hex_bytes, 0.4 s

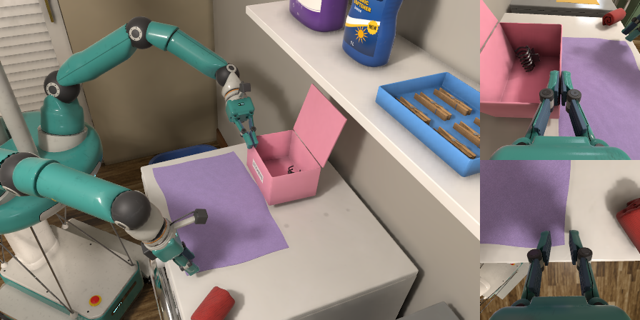R -114 776 551, 38 91 15, 36 0 -93, 27. L 33 690 884, 30 41 -86, -94 -1 -33, 2. Camera 1665, 0 65 76, 100 0 0

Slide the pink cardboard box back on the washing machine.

800800800800800800B8F77F6D08A98597EE7D8FF9
